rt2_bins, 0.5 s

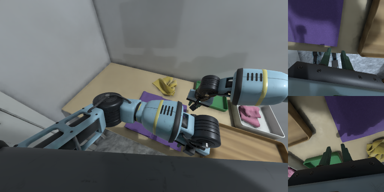R 507 -280 72, 20 -13 -97, 44 90 -3, 32. L 271 -172 75, -2 -2 -100, -44 -90 3, 32. Base. Head 3 52. Camera 172 4 563, 62 3 -78, 5 -100 0

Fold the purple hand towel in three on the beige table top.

0 148 148 123 131 123 152 182 141 128 122 132 125 151 182 128 128 128 128 128
